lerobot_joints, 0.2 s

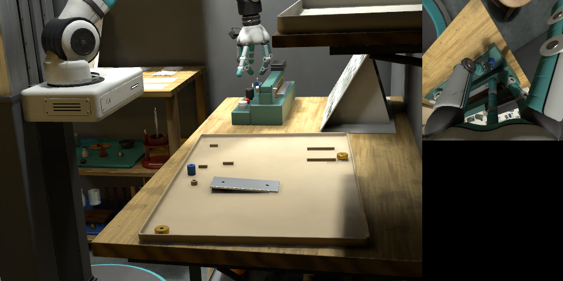R joints -55 42 77 -4 58 57, 441 529 102, 7 1 -100, 100 0 7, 22, tips 0 -19 146, 113 -37 129, 11 15 147, -12 16 147, -111 -36 131. Torso joints 563. Base. Camera 762 -1355 438, -24 93 -29, 97 23 -6
{"j1.pos": -55.4, "j2.pos": 41.8, "j3.pos": 77.3, "j4.pos": -3.6, "j5.pos": 58.0, "j6.pos": 57.3, "grip.pos": 14, "thumb_x.pos": 0.0, "thumb_y.pos": -18.8, "thumb_z.pos": 146.3, "index_x.pos": 112.7, "index_y.pos": -36.6, "index_z.pos": 128.9, "middle_x.pos": 11.2, "middle_y.pos": 15.3, "middle_z.pos": 146.9, "ring_x.pos": -11.7, "ring_y.pos": 16.2, "ring_z.pos": 146.8, "little_x.pos": -111.3, "little_y.pos": -36.2, "little_z.pos": 130.6, "t1.pos": 562.8, "forward.pos": 0.0, "left.pos": 0.0, "turn_left.pos": 0.0}

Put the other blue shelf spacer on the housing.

{"j1.pos": -54.7, "j2.pos": 38.7, "j3.pos": 80.1, "j4.pos": -3.7, "j5.pos": 58.6, "j6.pos": 58.3, "grip.pos": 18, "thumb_x.pos": 0.0, "thumb_y.pos": -22.8, "thumb_z.pos": 147.2, "index_x.pos": 112.8, "index_y.pos": -36.6, "index_z.pos": 128.8, "middle_x.pos": 13.2, "middle_y.pos": 18.3, "middle_z.pos": 146.9, "ring_x.pos": -13.7, "ring_y.pos": 18.2, "ring_z.pos": 146.8, "little_x.pos": -113.7, "little_y.pos": -36.4, "little_z.pos": 128.3, "t1.pos": 562.9, "forward.pos": 0.0, "left.pos": 0.1, "turn_left.pos": 0.0}
